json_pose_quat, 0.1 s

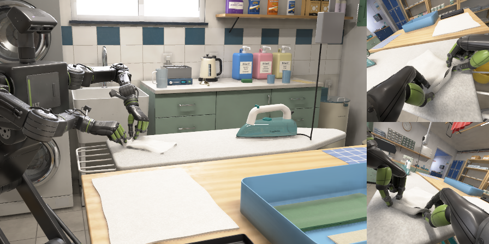R 379 132 20, 38 46 -80, 87 13 48, 0, tips 16 41 123, 17 56 124, 6 45 62, -10 43 56, -22 42 51. L 364 235 15, -2 -30 -95, -98 19 -4, 1, tips 16 -34 125, 16 -56 126, 6 -44 75, -10 -40 66, -21 -39 60. Camera 1248 -1046 462, -44 87 -24, 89 45 1
{"right": {"position": [0.379, 0.132, 0.020], "rotation": [0.008, 0.581, 0.751, 0.314], "gripper": 0.000, "thumb": [0.016, 0.041, 0.123], "index": [0.017, 0.056, 0.124], "middle": [0.006, 0.045, 0.062], "ring": [-0.010, 0.043, 0.056], "little": [-0.022, 0.042, 0.051]}, "left": {"position": [0.364, 0.235, 0.015], "rotation": [0.106, 0.625, -0.766, 0.111], "gripper": 0.001, "thumb": [0.016, -0.034, 0.125], "index": [0.016, -0.056, 0.126], "middle": [0.006, -0.044, 0.075], "ring": [-0.010, -0.040, 0.066], "little": [-0.021, -0.039, 0.060]}}

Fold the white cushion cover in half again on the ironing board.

{"right": {"rotation": [0.008, 0.581, 0.751, 0.313], "thumb": [0.018, 0.057, 0.116], "index": [0.019, 0.040, 0.117], "ring": [-0.010, 0.043, 0.055], "little": [-0.021, 0.042, 0.051]}, "left": {"position": [0.365, 0.235, 0.014], "gripper": 0.000, "thumb": [0.015, -0.040, 0.124], "index": [0.017, -0.050, 0.125]}}
